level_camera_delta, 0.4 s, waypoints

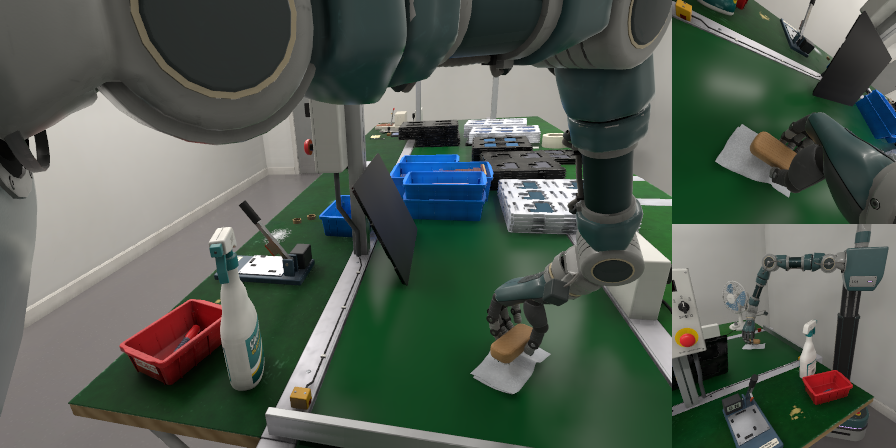R 268 444 554, 1 100 1, -63 -1 77, 31, tips 15 22 124, 21 68 126, 3 68 125, -12 67 122, -28 64 110. Camera 485, -3 36 93, 100 7 0

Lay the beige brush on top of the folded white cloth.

R502509498500500500485t500518496i500491498m500496499r500497499l500501500
